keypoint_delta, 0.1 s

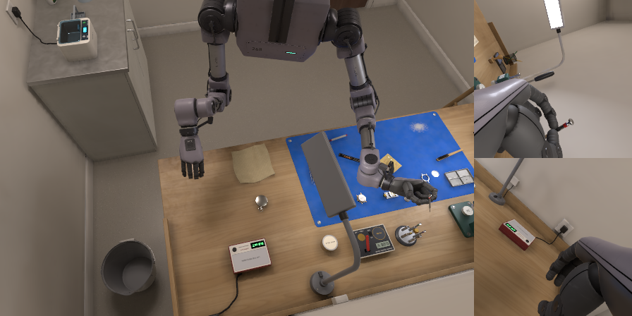R -119 1006 500, -3 97 -26, 23 -24 -94, 30, tips 15 24 124, 22 69 125, 5 69 125, -13 70 122, -33 71 109. L 661 954 360, 25 -34 -90, -96 1 -27, 0, tips 15 -38 109, 21 -52 109, 5 -45 63, -12 -43 55, -28 -40 51. Base. Camera 1178, 2 88 48, 100 -2 0

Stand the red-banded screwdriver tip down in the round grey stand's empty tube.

R500500500499501504501499496t500500500i500499500m500500500r500500500l500500500 L488529510541522505547529514t501493496i500506496m500500500r500500500l500500500 B500500500
